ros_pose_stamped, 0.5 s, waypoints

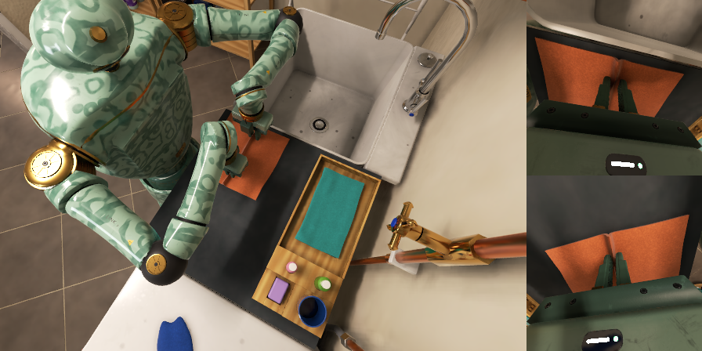R 390 -22 15, 0 -2 -100, -100 3 0, 8. L 396 126 15, 0 0 -100, 100 -3 1, 15. Base. Camera 623 -226 745, -18 30 -94, 90 44 -3
right_pose: {position: {x: 0.3900, y: -0.0219, z: 0.0153}, orientation: {x: 0.696, y: -0.718, z: 0.005, w: 0.005}}
right_gripper: {position: 0.0078}
left_pose: {position: {x: 0.3962, y: 0.1259, z: 0.0152}, orientation: {x: 0.717, y: 0.697, z: 0.001, w: 0.003}}
left_gripper: {position: 0.0154}
base: {forward: 0.0000, left: 0.0000, turn_left: 0.000}

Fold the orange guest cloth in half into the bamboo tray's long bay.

right_pose: {position: {x: 0.3900, y: -0.0228, z: 0.0129}, orientation: {x: 0.696, y: -0.718, z: 0.001, w: 0.005}}
right_gripper: {position: 0.0049}
left_pose: {position: {x: 0.3962, y: 0.1259, z: 0.0123}, orientation: {x: 0.717, y: 0.697, z: 0.001, w: 0.003}}
left_gripper: {position: 0.0051}
base: {forward: -0.0002, left: 0.0000, turn_left: 0.000}
